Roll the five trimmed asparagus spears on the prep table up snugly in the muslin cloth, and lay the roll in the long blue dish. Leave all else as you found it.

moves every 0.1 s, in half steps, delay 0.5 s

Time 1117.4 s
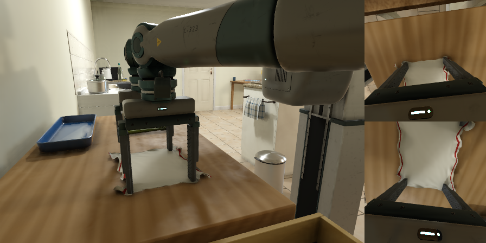C514 R473559394500600499405500468120e487482478 L487559350500600500405500468119e550490293

R500508507 L504506498500500500505
R499508509 L503508495
R499508512501500498503 L503508495
R499508512 L504508493498500499497
R499508512501500498503 L504508493
R499508512 L503508492
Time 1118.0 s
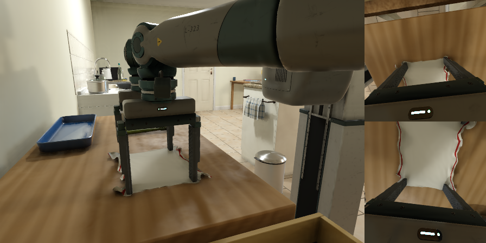C514 R473559394500600500405500468124e487482478 L488559350500600500405500469122e550490293

L503508492498500499504
hold
hold
hold
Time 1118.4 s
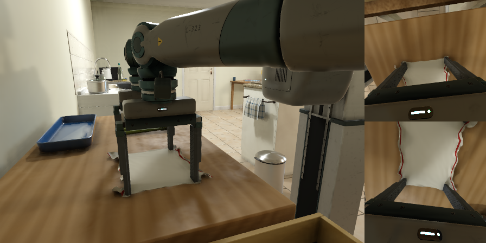C514 R473559395500600499405500468127e487482478 L488559349500600500405500469124e551490292

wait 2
R499508509
L505506496
R499510512502502501500 L504508493
R499508512
R498508513 L504508493
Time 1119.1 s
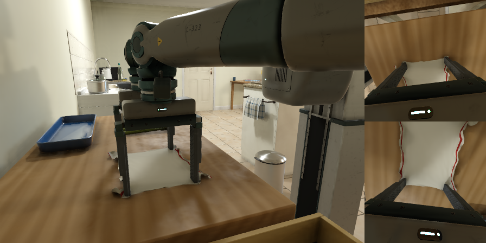C514 R473559395500600499405500468128e487482479 L488559348500600500405500469127e551490292

L504508493
R498508511
L504508493
hold
hold
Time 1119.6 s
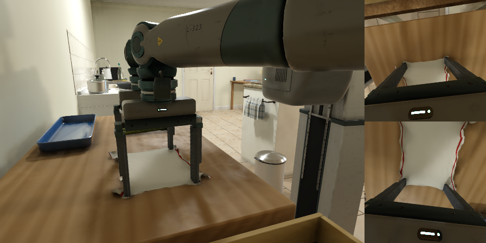C514 R473559396500600499405500468127e487482480 L488559348500600500405500469128e551490292

hold
hold
L506508494
R498508511
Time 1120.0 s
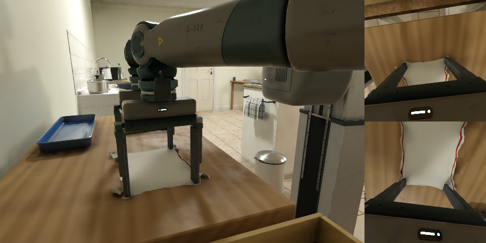C514 R473559397500600499405500468127e486481480 L488559348500600500405500469127e552490292

L506508492
R497508512502498501500 L506508492
R497508512 L507508490
R497508512 L507508490
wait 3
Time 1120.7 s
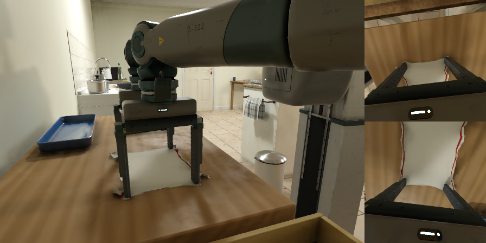C514 R473559397500600499405500468127e486481481 L488559347500600500405500469127e552490292

hold
hold
hold
L504506498
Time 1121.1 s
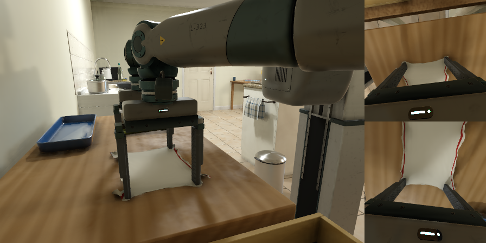C514 R472559398500600499405500467127e486481481 L488559346500600500405500469127e553490291

R498506506501500498497 L504506498499500497497
L503504499
R499506504
R501506503 L503506502
R502506501
L502504504
R503504499
L502506504
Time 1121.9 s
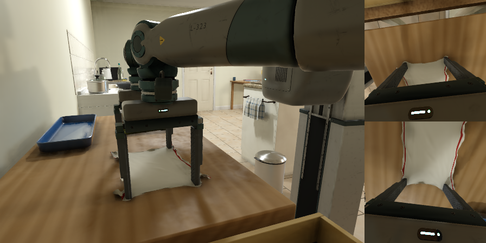C514 R472559398500600499406500467124e486482481 L488559346500600500405500469124e553490291

hold
R502506501
hold
hold
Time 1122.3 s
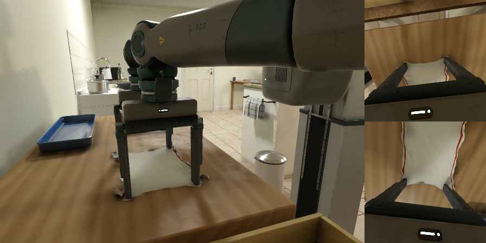C514 R472559398500600500405500467124e486481481 L488559346500600500405500469124e553490291

R503502502 L502502504
R502500504 L502500504
R502496504 L502494504
R502490504 L503488502
R502480504 L503480502
R503474502500498500497 L503474502500500500496
R503476502500486500500 L503476502500504500500
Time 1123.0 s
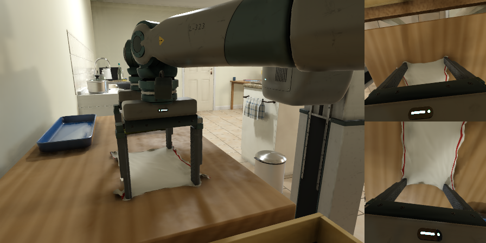C514 R472559397500600500405500467124e486481481 L488559346500600500405500469124e552490291

R505484503500474500500 L501482503500510500497
R508490503500464500500 L496490502500514500500
R509494504500460500500 L493492503500516500496
R509494504500458500500 L492494502500516500500
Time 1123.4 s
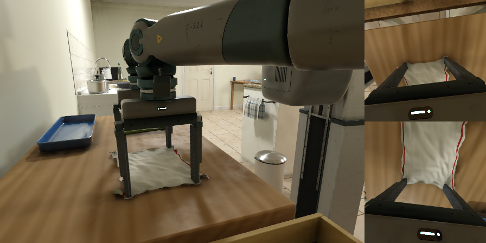C514 R472558397501600500405501467124e486481481 L488558346501600500405501469124e552490291

R512494503500460500503 L490494501500516500497
R514494504500460500500 L489494502499516502500
R515496503500460500495 L488496504499516502496
R515496503500458500500 L487496506500516500500
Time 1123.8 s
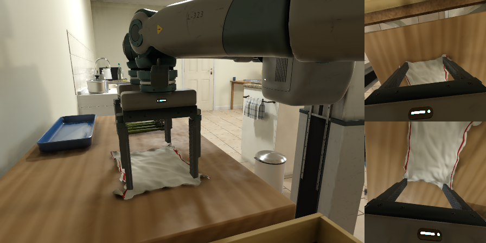C514 R473555398501600500410501456121e486479481 L488555346501600500404501473117e552488292

R515496503500458500500 L487496506500516500497
R517496504500458500500 L487496506502516501500
R518496505500460500500 L487496506502516501496
R518496505500460500500 L487496506500516500500
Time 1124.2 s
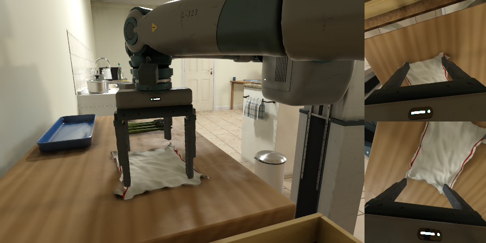C514 R474554398501600500423501436124e486479482 L486554346501600500402501482110e551488292

R517496504500460500497 L487496506499516502497
R513496502498458499507 L488496507499516502500
R512496501498458499500 L491496506499516502496
R512498501500458500500 L493496507500516500500
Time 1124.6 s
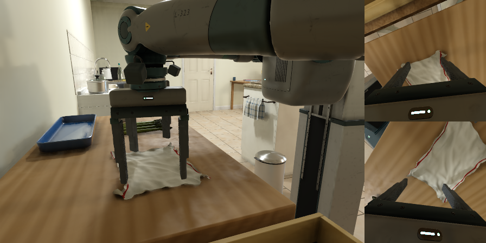C514 R476554398501600501441501419119e486479482 L484554347501600500400501492103e549488293

R510498499500460500500 L494498508500516500500
R508500498500458500500 L496498509500518500500
R507500497500456500496 L498498511500520500500e492496504
R506500494500456500500 L498498511500522500500
